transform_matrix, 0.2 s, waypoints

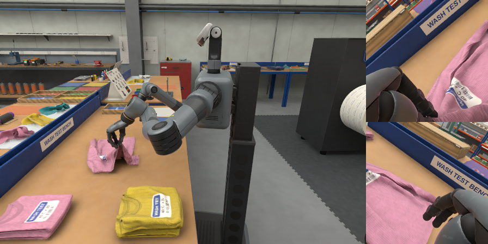R 533 -131 132, -6 22 -97, 88 47 5, 72, tips 17 2 124, 28 91 125, 6 91 125, -17 91 121. L 488 200 128, 0 0 -100, -98 -18 0, 0, tips 15 -39 124, 24 -52 125, 6 -52 126, -13 -47 121. Base. Camera 29 1125 606, 14 -93 -35, -99 -15 1
right matrix: -0.471 0.880 -0.057 0.533 0.854 0.471 0.220 -0.131 0.221 0.055 -0.974 0.132; gripper: 0.072; thumb: 0.017 0.002 0.124; index: 0.028 0.091 0.125; middle: 0.006 0.091 0.125; ring: -0.017 0.091 0.121
left matrix: 0.180 -0.984 0.000 0.488 -0.984 -0.180 0.000 0.200 0.000 -0.001 -1.000 0.128; gripper: 0.000; thumb: 0.015 -0.039 0.124; index: 0.024 -0.052 0.125; middle: 0.006 -0.052 0.126; ring: -0.013 -0.047 0.121
base: 0.000 0.000 0.000

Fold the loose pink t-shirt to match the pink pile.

right matrix: -0.459 0.888 -0.033 0.556 0.878 0.459 0.137 -0.150 0.137 0.034 -0.990 0.129; gripper: 0.063; thumb: 0.017 0.008 0.124; index: 0.027 0.085 0.125; middle: 0.006 0.085 0.124; ring: -0.017 0.086 0.121
left matrix: 0.180 -0.984 0.000 0.488 -0.984 -0.180 0.000 0.200 0.000 0.000 -1.000 0.128; thumb: 0.022 -0.076 0.106; index: 0.022 -0.028 0.114; middle: 0.006 -0.040 0.119
